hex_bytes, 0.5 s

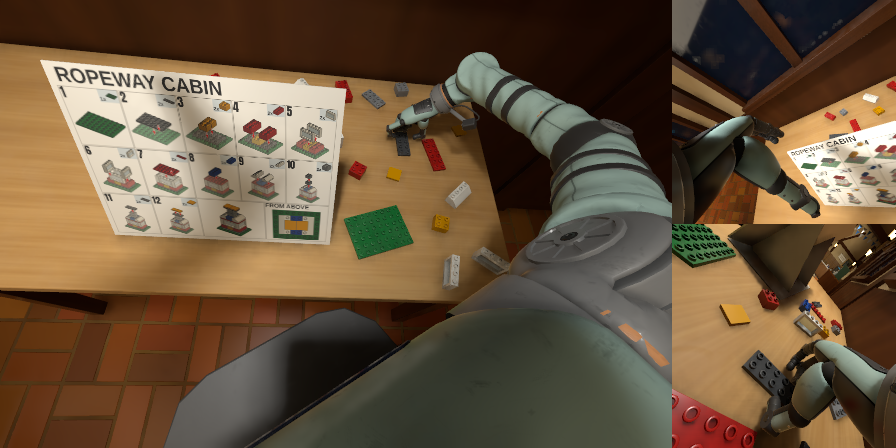R 231 565 506, 0 100 0, -100 0 -3, 27, tips 14 12 91, 14 67 91, 5 37 62. L -188 95 249, 0 100 0, 49 0 -87, 81, tips 13 10 103, 18 -89 104, 3 -90 105. Base. Head -30 55. Camera 1274, 9 91 41, 99 -10 0

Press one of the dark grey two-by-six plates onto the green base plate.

803802862800800800AB5800800800800800800800800800800800800800800800000800800800800800800800800800800800800800800
